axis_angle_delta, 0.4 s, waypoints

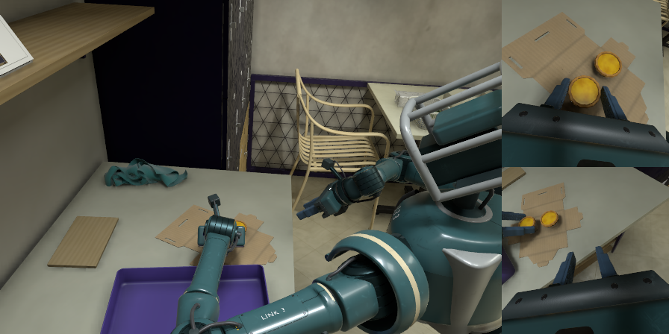R 397 34 83, 65 30 -70, 42 -91 0, 38. L 469 258 30, 58 -40 -71, -57 -82 0, 58. Base. Camera -232 721 735, 69 -53 -49, -59 -80 4

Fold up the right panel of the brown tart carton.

right position: 0.0 -0.1 0.1; rotation: -0.47 0.87 0.13 0.6
left position: 0.0 0.0 0.0; rotation: -0.30 0.34 0.89 0.4; gripper: 7.3
base: 0.0 0.0 0.0
